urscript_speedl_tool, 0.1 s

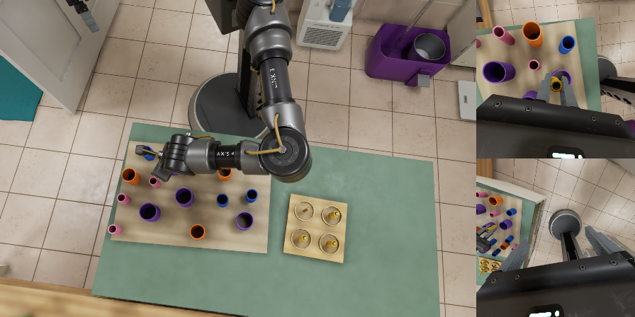R -365 674 591, 0 100 0, -41 0 91, 110. L -204 957 263, -35 92 19, 47 0 88, 18. Camera 1101, 3 96 28, 100 -3 0

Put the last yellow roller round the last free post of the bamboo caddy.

speedl(in_tool([0.000, 0.000, 0.000, 0.00, 0.00, 0.00]), a=5) # right
rq_move(0) # right
speedl(in_tool([-0.204, 0.027, -0.090, 0.25, -0.02, -0.60]), a=5) # left
rq_move(232) # left
